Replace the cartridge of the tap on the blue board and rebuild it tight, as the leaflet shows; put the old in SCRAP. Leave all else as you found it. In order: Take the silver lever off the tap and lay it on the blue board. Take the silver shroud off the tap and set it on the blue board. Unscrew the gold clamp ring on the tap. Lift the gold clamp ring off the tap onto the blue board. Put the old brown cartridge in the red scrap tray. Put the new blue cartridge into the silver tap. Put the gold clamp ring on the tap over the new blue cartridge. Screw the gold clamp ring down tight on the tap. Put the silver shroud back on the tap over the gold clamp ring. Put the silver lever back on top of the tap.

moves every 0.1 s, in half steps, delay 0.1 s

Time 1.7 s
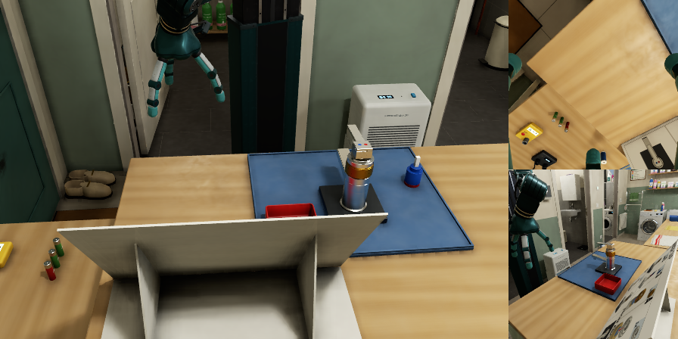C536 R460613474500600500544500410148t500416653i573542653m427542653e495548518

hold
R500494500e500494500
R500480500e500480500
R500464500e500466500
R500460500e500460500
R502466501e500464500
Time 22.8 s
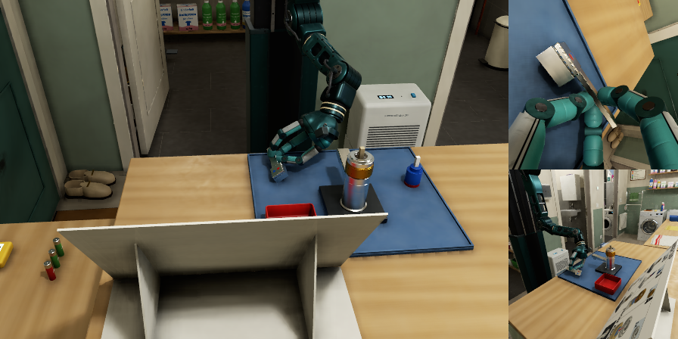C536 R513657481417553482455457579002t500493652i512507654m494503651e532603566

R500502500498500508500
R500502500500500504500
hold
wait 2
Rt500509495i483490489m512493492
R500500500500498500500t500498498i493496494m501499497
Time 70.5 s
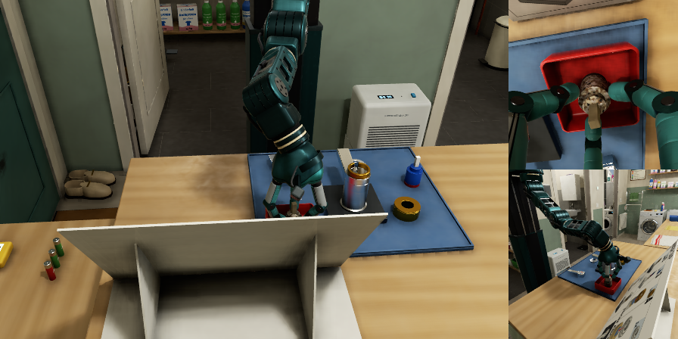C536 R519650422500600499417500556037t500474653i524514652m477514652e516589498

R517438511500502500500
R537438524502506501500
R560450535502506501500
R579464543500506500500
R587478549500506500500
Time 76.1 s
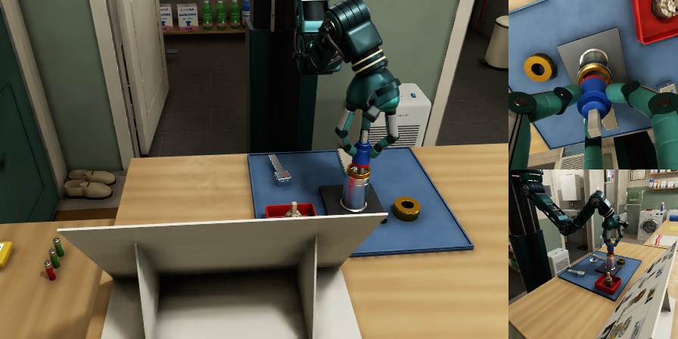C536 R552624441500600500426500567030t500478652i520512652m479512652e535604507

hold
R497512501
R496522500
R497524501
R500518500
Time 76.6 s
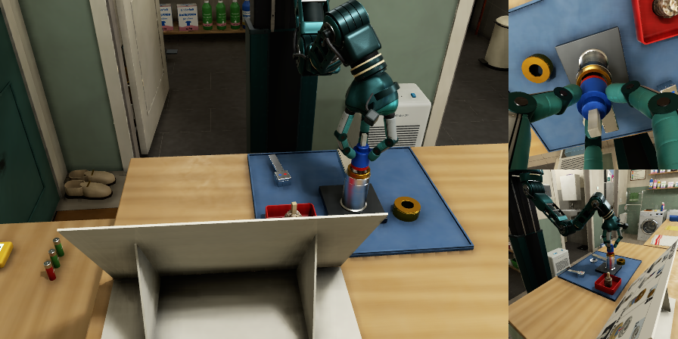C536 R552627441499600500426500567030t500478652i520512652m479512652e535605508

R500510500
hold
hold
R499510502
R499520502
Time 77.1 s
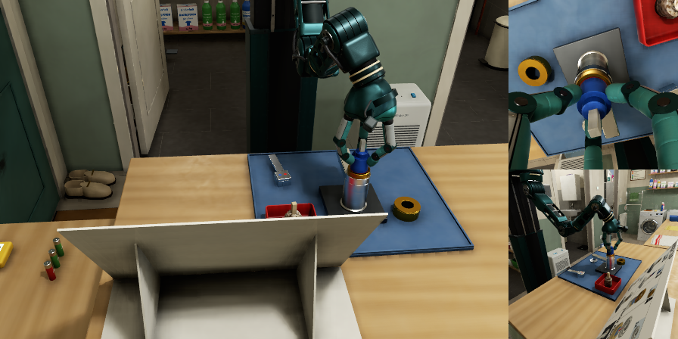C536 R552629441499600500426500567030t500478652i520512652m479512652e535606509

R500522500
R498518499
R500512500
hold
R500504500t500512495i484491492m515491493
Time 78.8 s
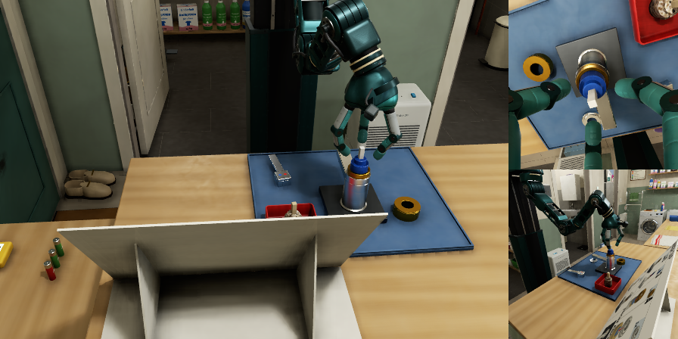C536 R552623441499600499425500566057t500463653i531518652m468518652e535604507

R542514497505470507500
R555534494505466507500t500499500
R566550493504464506500
R571560494503464508500
R570568495503466508500
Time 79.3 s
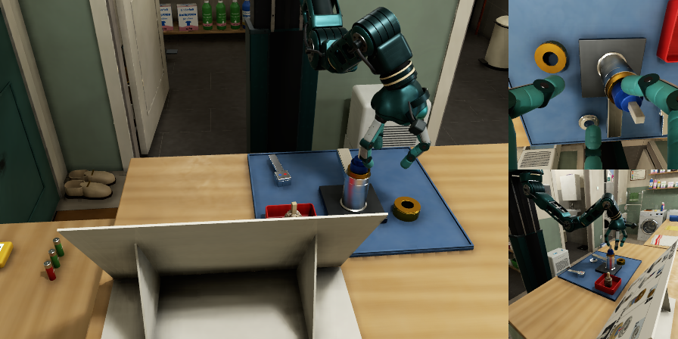C536 R565630440492600502409492540066t500459652i535520652m464521652e542600504

R567570496504466506500
R555566494502468505500
R539558495502472505500
R522544496501480503500
R510532498499486502500
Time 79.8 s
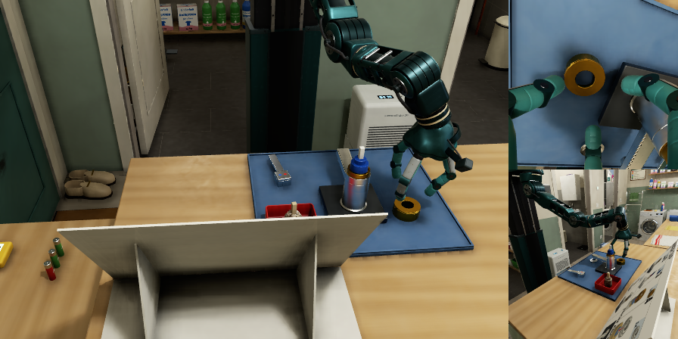C536 R579647438485599502402484512066t500459652i535520652m464521652e551594503

R503518499
hold
hold
hold
R500520500
R500540500
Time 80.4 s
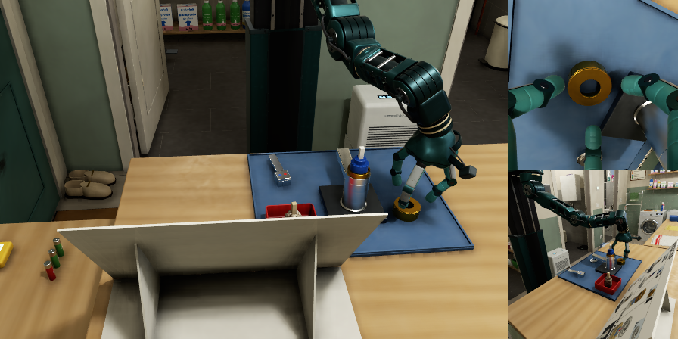C536 R580650438484599501402484508066t500459652i535520652m464521652e552593502

R500542500
R501532498
R500518500
R500506500
hold
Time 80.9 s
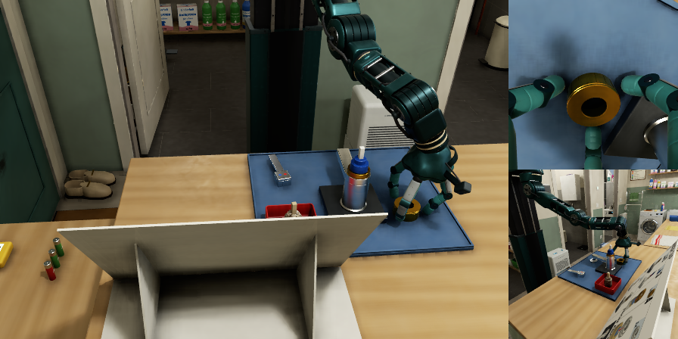C536 R580659438484599501402484508066t500459652i535520652m464521652e552592502

hold
Rt500503500i498499500m502499500
R500500500502498501500t500508500i493496500m507496500
R499500502t500512500i490494500m510494500
R499500502500500500500t500512500i490494500m510494500
Rt500511500i490494500m510494500
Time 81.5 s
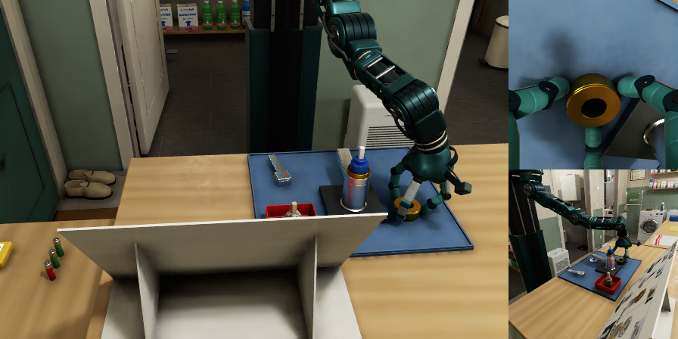C536 R580659438484599502402484507054t500466652i530517653m469518652e552591501

R500500500t500505498i493496497m506496498
R500490500t500515493i481489490m519489491
R499482502t500524488i470482482m530483483
R500484500t500526488i468482482m532482482
hold
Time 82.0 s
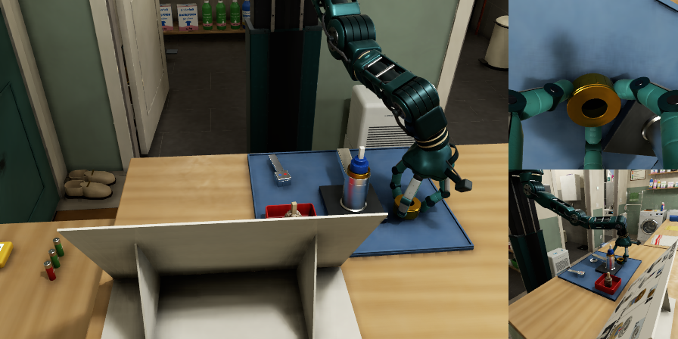C536 R580657438484599501402484508047t500469652i527516652m472516652e552592502

hold
hold
R500498500
R500492500e499494502
R499480502e500480500
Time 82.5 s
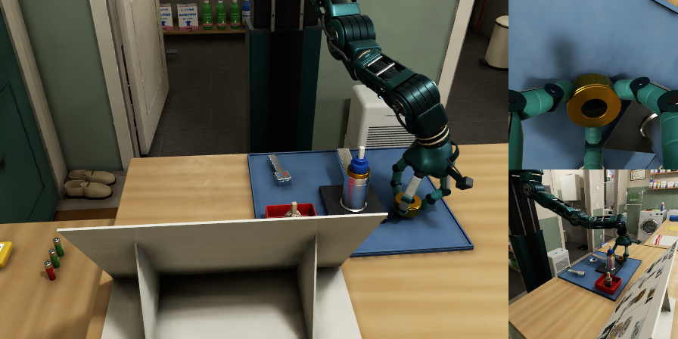C536 R580656438484599501402484508046t500469652i527516652m472516652e552592502

R500464500e500464500
R500452500e500460500
R500446500e499462502
R500456500e499462502
R499462502e500462500
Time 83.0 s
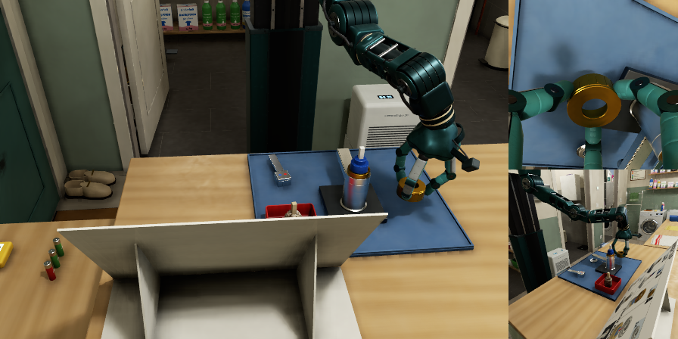C536 R580645438484599501402484508046t500469652i527516652m472516652e552584502

R500462500e500460500
R500460500e500460500
R500460500e500460500
R499460502e500462500
R500460500e500460500
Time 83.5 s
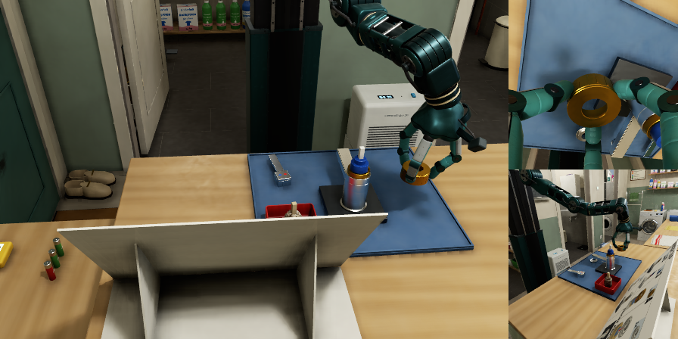C536 R580635438484599501402484508046t500469652i527516652m472516652e552573502

R500462500e500460500
R500462500e500460500
R500464500e500460500
R500472500e500460500
Re499474502
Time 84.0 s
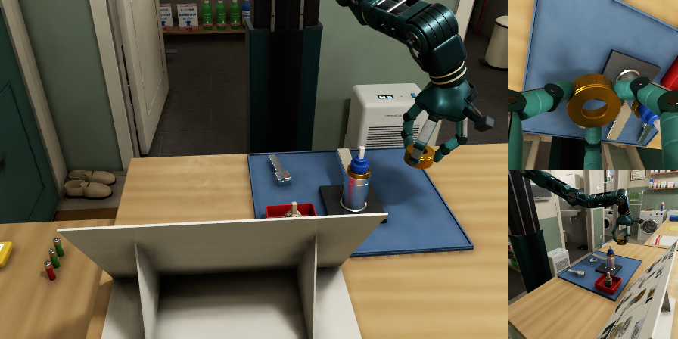C536 R580625438484599501402484508046t500469652i527516652m472516652e552563502

hold
hold
hold
hold
R487482503500494500500
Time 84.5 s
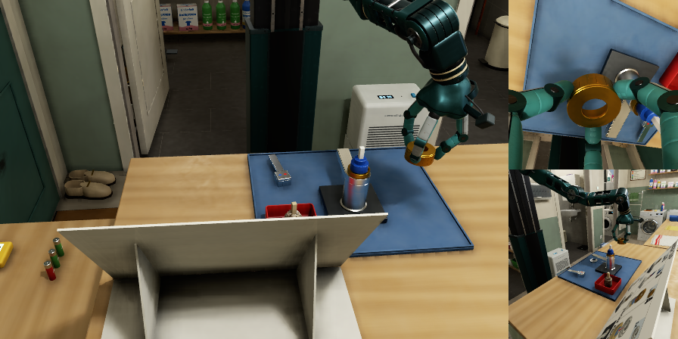C536 R580624438484599501402484508046t500469652i527516652m472516652e552559502

R470466505500488500500
R444462508501484498500
R424468508501482498500
R407478506500480500500
R407488506502478501500
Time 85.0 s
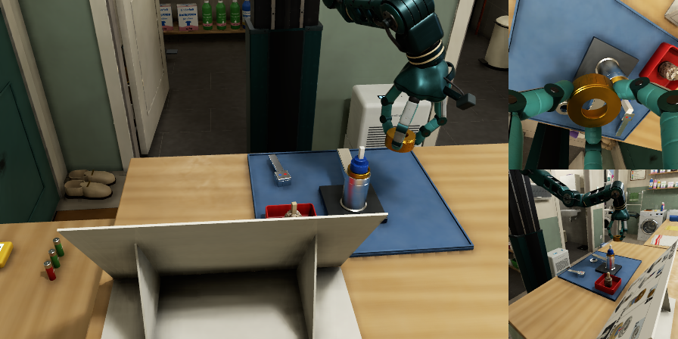C536 R567616439485599499401485495046t500469652i527516652m472516652e546565503

R425506506502474501500
R448522505502468501500
R475530505501462503500
R492528503499456502500
R501526503500452500500
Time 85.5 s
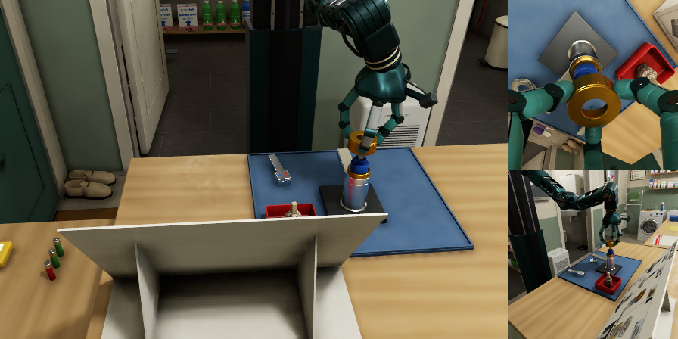C536 R552620441485599495407484466046t500469652i527516652m472516652e537567503

R499526502500452500500
R499524502500452500500
R499524502502454501500
R499520502502460501500
R501516503500470500500
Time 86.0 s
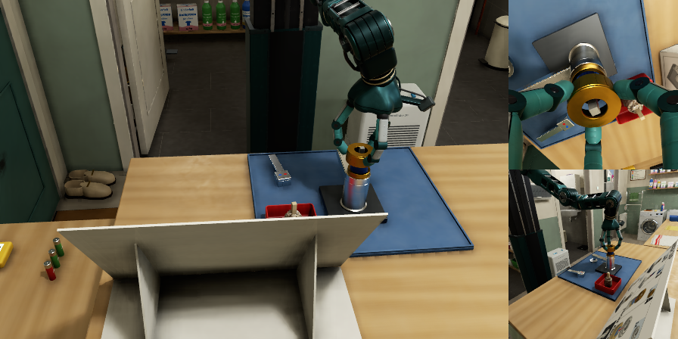C536 R552628441489599489430485430046t500469652i527516652m472516652e538562501

R502508501500484500500
R500502500500494500500
R500498500
hold
hold
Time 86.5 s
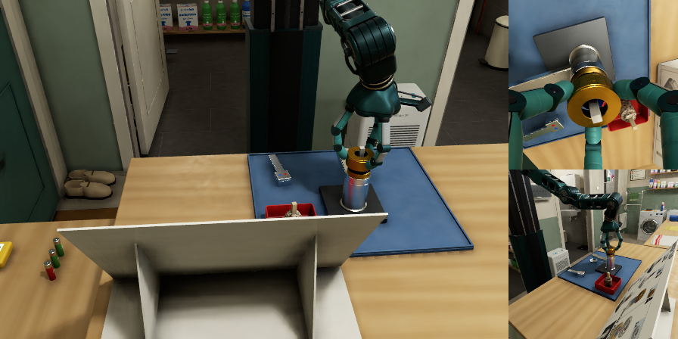C536 R552629441490599488439485423046t500469652i527516652m472516652e539560499

R500508500
R501516498500502500500
R499518497500508500500
R499514497500518500500
R501508498500540500500
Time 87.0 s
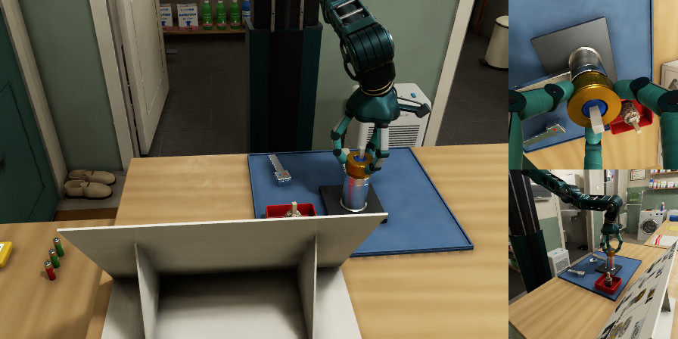C536 R552632441490599489435485425046t500470652i527516652m472516652e539558498

R501508498499562502500
R500508496499586502500t500524489i470482483m532482481
R498506495500602500500
R497504496498610499500
R496502498497614501500
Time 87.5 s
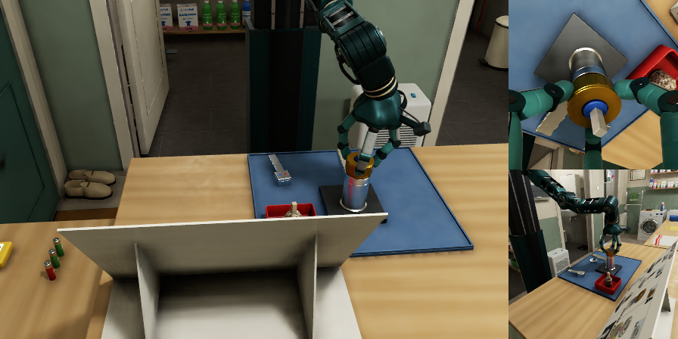C536 R552633441484599499402484485046t500469652i527516652m473516652e537567503

R496504498499616502500
R496504498500614500500m531483482
R496504500499608502500
R496502500499598502500
R496502500499580502500
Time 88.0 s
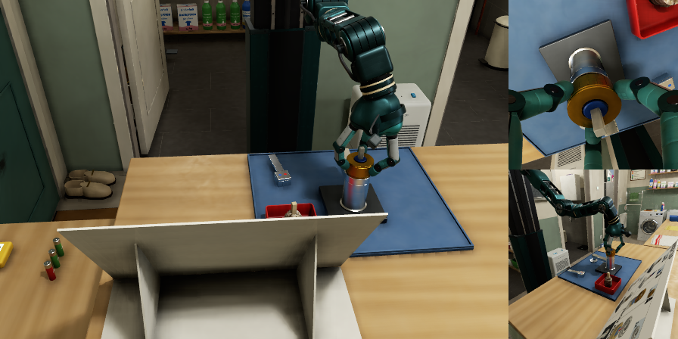C536 R552633441490599513436484575046t500469651i527516652m473516652e538576511

R497502501499560502500
R497502501499534502500
hold
hold
Rt500518493i476486489m525487488
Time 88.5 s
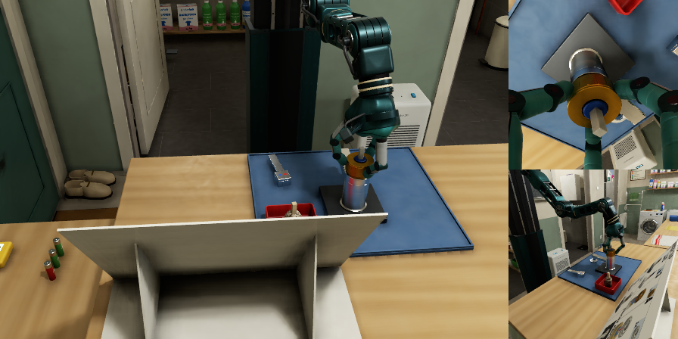C536 R552633440495599514468485593046t500470651i527516652m473516652e539578514

R499504502t500506498i491495497m509495497
Rt500499500i501500500m500500501
R499504502502494501500t500499500m499500500
R499504502502472501500t500499500i501501500m499501500
R499504502502444501500t500498500i501501500m498501500
R501502503504418502500t500495500i505503500m495503500
R503498504504400502500t500492500i506504500m493504500
